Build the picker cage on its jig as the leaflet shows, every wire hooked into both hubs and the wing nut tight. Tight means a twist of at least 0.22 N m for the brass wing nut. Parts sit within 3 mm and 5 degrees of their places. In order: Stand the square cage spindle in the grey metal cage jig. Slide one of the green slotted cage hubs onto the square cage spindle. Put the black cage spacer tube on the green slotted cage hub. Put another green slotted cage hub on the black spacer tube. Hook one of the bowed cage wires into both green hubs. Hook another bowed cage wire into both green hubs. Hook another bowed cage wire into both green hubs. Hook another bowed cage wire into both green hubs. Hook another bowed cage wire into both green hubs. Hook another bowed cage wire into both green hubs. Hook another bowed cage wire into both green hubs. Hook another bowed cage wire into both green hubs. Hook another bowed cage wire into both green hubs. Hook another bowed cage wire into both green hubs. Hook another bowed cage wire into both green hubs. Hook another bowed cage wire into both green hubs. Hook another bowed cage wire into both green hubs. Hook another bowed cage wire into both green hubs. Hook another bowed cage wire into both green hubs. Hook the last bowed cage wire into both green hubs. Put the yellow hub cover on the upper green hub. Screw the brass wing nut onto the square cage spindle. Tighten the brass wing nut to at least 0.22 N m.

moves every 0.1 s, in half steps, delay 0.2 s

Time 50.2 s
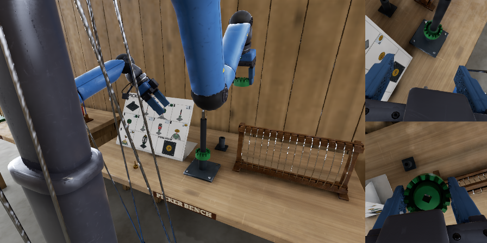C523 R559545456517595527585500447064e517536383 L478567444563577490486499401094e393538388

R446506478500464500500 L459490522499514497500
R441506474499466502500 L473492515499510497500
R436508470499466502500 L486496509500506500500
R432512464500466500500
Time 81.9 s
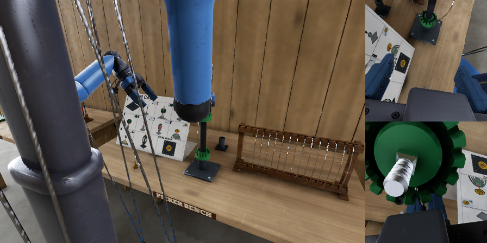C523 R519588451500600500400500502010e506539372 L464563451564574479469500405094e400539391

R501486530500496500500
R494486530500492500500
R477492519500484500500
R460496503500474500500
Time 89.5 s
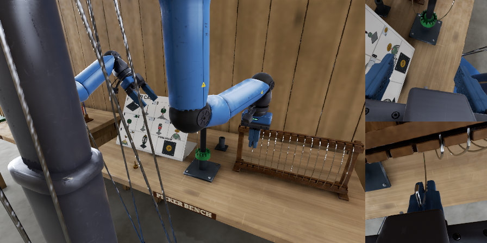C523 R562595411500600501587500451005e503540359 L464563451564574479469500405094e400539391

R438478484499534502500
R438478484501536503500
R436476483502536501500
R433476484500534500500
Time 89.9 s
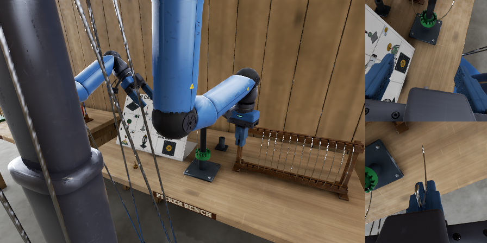C523 R548590407500600500572500430005e495539350 L464563451564574479469500405094e400539391

R433478484499534502500
R433476484501536503500
R435476485502536501500
R435482489500536500500
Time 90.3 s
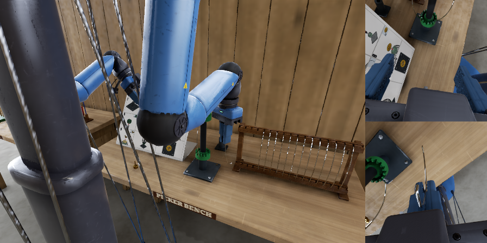C523 R533585403500600500550500414005e489537339 L464563451564574479469500405094e400539391

R433490495499534502500
R431494500499534502500
R431498507501536503500
R431500517501536503500
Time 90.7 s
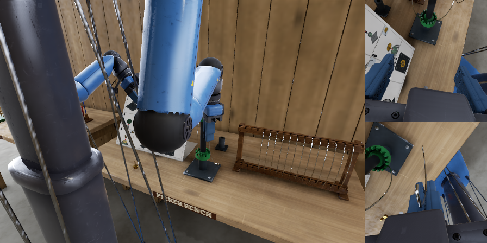C523 R518581401501600500525500403005e491534328 L464563451564574479469500405094e400539391

R431500526499536502500
R437500533499536502500
R445500540502534501500
R448500548500534500500
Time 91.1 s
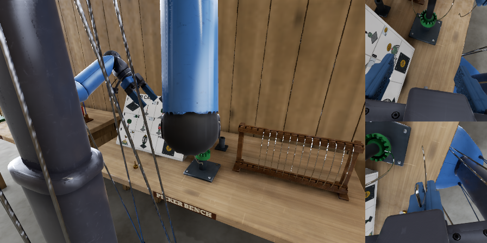C523 R503581405500600500498500400005e503534325 L464563451564574479469500405094e400539391

R452498554499536502500
R463498561501536503500
R472500564502536501500
R479500569500536500500
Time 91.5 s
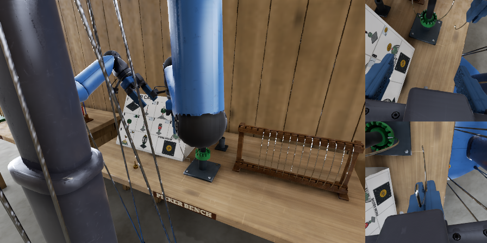C523 R493581416500600500471500404005e508537337 L464563451564574479469500405094e400539391

R487500570500534500500
R497500572500534500500
R506500571502536501500
R513500570502536501500
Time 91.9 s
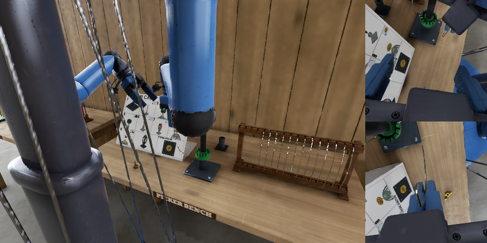C523 R489581431500600499446500416005e505540353 L464563451564574479469500405094e400539391

R521500566500534500500
R530498564500534500500
R538498561501534498500
R544498552501534498500
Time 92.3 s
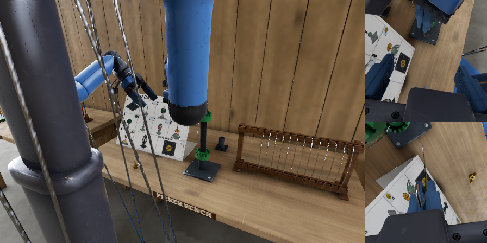C523 R492581447499600499425499434005e502540368 L464563451564574479469500405094e400539391

R548498541503536499500
R555500530502534501500
R556502516500528500500
R544502492501518498500
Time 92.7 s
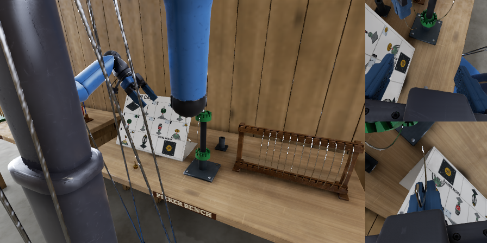C523 R502581458500600500410500457005e503538379 L464563451564574479469500405094e400539391

R530502469501510498500
R520502461
R513502462
R508502469
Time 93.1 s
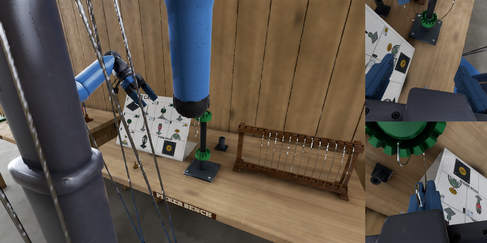C523 R511582455500600500405500469005e505538377 L464563452564574479469500405094e400539391

R504500478
R504500491
hold
R500500500
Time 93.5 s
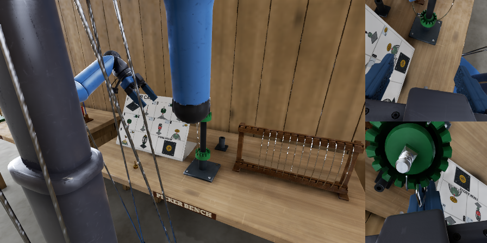C523 R513582449500600500405500468005e505539371 L464563451564574479469500405094e400539391

hold
hold
R501502498
R501504496
R501506496
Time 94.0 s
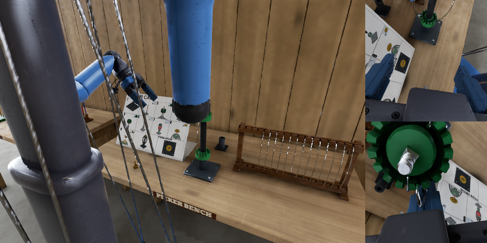C523 R513582449500600500405500468005e505540371 L464563451564574479469500405094e400539391

R501508498
R501510498
R500508500
R500508500
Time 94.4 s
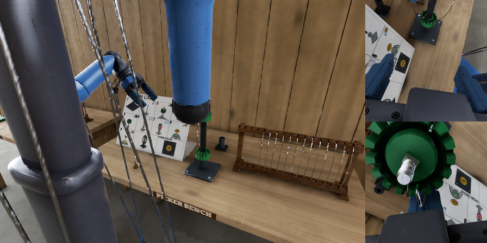C523 R514584448500600500405500468005e505540370 L464563451564574479469500405094e400539391

R500508500
R500508500
R500508500
R500508500
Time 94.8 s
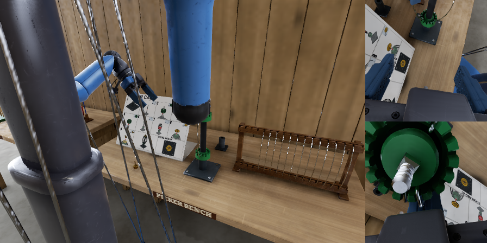C523 R514586448500600500405500468005e505540370 L464563451564574479469500405094e400539391

R500506500
R500506500
R498506499
hold
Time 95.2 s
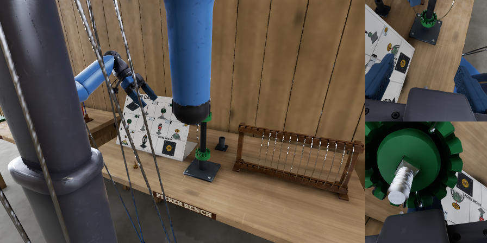C523 R514588448500600500405500468005e505540370 L464563451564574479469500405094e400539391

hold
hold
R501504498500500500514
R501504498500500500504
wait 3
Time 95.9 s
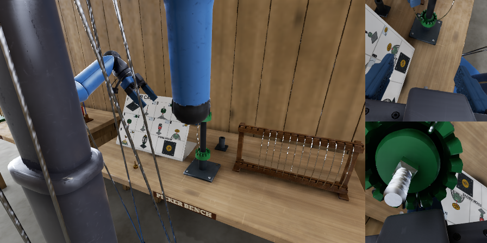C523 R513588448500600500405500468005e505540370 L464563451564574479469500405094e400539391

hold
R498496506
R496492516
R493490523
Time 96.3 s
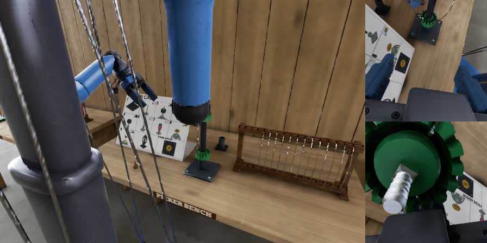C523 R514588448500600500405500468008e505540369 L464563451564574479469500405094e400539391

R491490527
R489490528
R486488529
R479490520500492500500
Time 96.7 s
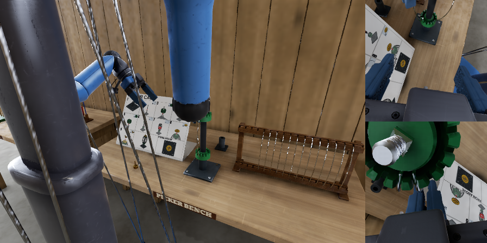C523 R512587453500600500405500468008e505539374 L464563451564574479469500405094e400539391

R465494501500482500500
R455498482500474500500
R449500465500468500500
R451500455501466503500
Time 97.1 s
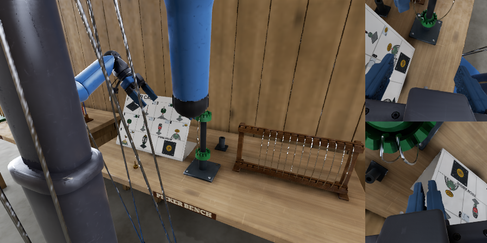C523 R507585457500600500408500462008e504538378 L464563452564574479469500405094e400539391

R458498449499464502500
R465498443500464500500
R471500437500464500500
R481500434499464502500
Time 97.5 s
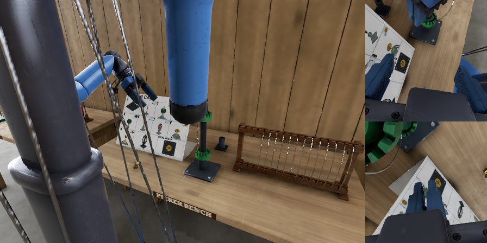C523 R497585447500600500421500439008e503540369 L464563451564574479469500405094e400539391

R492498434499464502500
R503498432500464500500
R512498434500464500500
R522500435500464500500
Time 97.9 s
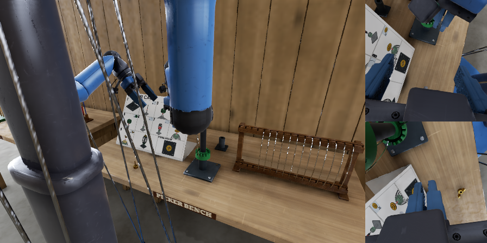C523 R492584433500600500441500420008e504540355 L464563451564574479469500405094e400539391

R531502439498464499500
R538502442498464499500
R544502449500464500500
R551500458500464500500
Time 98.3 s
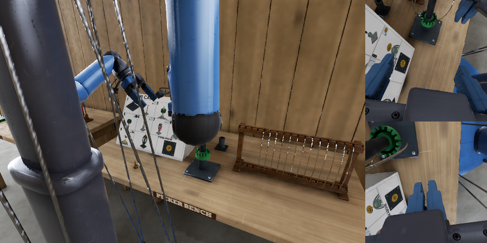C523 R497584418500600500466500406008e506538340 L464563451564574479469500405094e400539391

R557500465498464499500
R562500473498464499500
R566500481501464498500
R566500490501464498500
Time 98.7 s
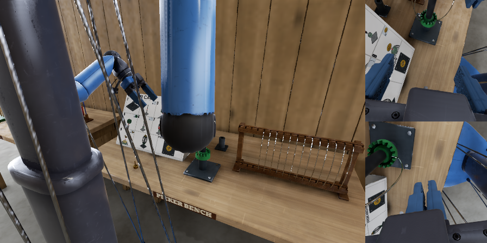C523 R508584408499600500493500400008e501535329 L464563451564574479469500405094e400539391

R566500503499462497500
R567504510499462497500
R569508506498464499500
R568512501498464499500
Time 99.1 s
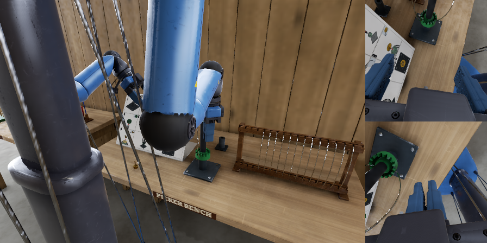C523 R522584406500600501521501402008e492535333 L464563451564574479469500405094e400539391

R569514500501464498500
R571516496501464498500
R569518493498464499500
R568522497499462497500
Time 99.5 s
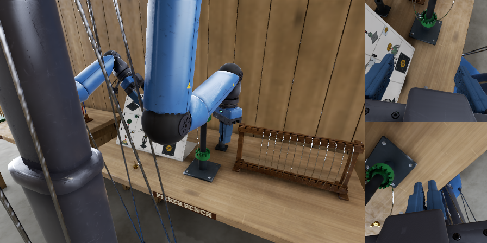C523 R538587407499600500548501412008e491538342 L464563451564574479469500405094e400539391

R565524504501462498500
R564526508500464500500
R564528508500464500500
R560528507499466497500
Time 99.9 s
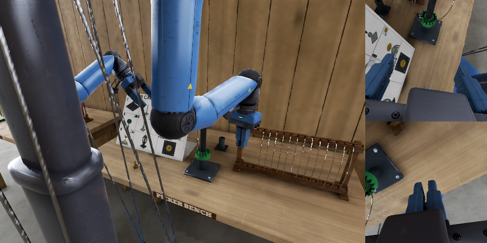C523 R552592406500600500571501429008e495539351 L464563451564574479469500405094e400539391

R554524504499470497500
R542522508501478498500
R529520518501488498500
R519516523500494500500
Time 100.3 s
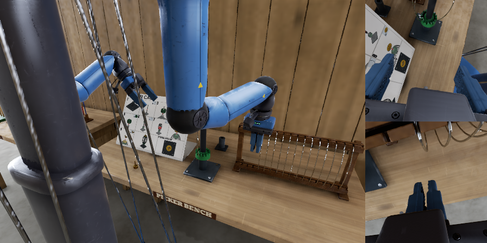C523 R566598407500600500586500450008e503540359 L464563451564574479469500405094e400539391

R513512522
R510510519
R509506516
R507504514
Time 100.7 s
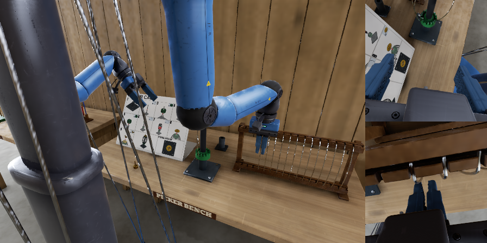C523 R571602412499600500590501455008e508540363 L464563451564574479469500405094e400539391

R506504513
R504502510
hold
hold
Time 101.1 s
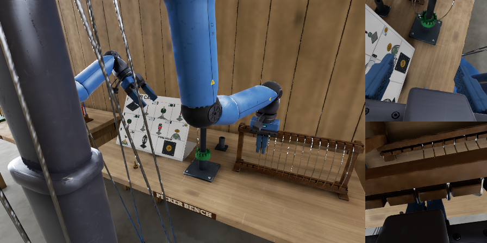C523 R572604415500600500589500455008e510540365 L464563451564574479469500405094e400539391

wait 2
R500500500500500500492
hold
R501498498
R501498498
hold
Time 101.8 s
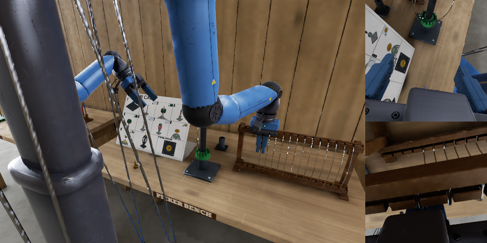C523 R573604416500600500589500455008e511540366 L464563451564574479469500405094e400539391

R500500500
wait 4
R500498500
R500492500
R500484500
R501480498
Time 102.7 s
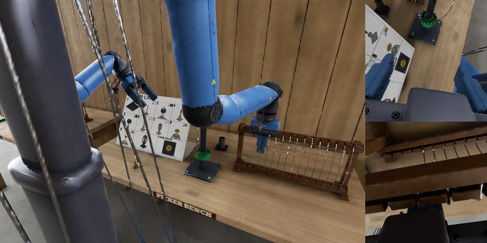C523 R573603416500600500589500455005e511540366 L464563451564574479469500405094e400539391

R501480498
R500482500
R498484499
R494486489
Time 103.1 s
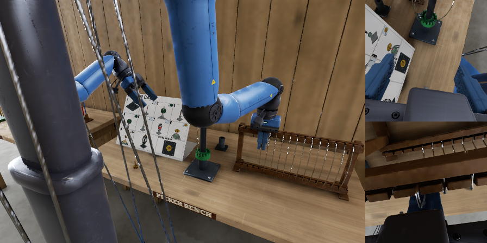C523 R573600415500600500589500455005e511540365 L464563451564574479469500405094e400539391

R486488477
R476488469500504500500
R465488464500510500500
R448486473500518500500
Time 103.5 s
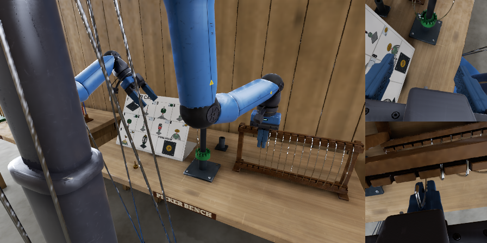C523 R571597413500600500589500455005e509540364 L464563451564574479469500405094e400539391

R434480482500528500500
R427476488500534500500
R426474490499536502500
R427474488499536502500
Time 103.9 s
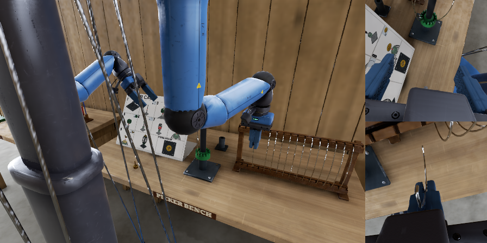C523 R560593407500600500582500443005e499540356 L464563451564574479469500405094e400539391

R425476487499534502500
R425476489500534500500
R425476489502536501500
R423478488501536503500
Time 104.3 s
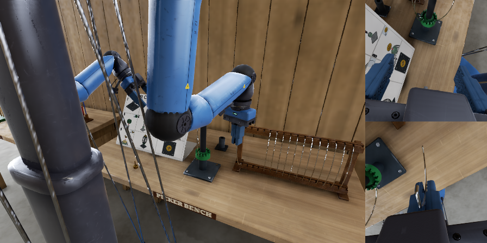C523 R544587404500600500564500423005e491538345 L464563451564574479469500405094e400539391

R422480490499536502500
R422486495500536500500
R420494500502536501500
R419498509501536503500
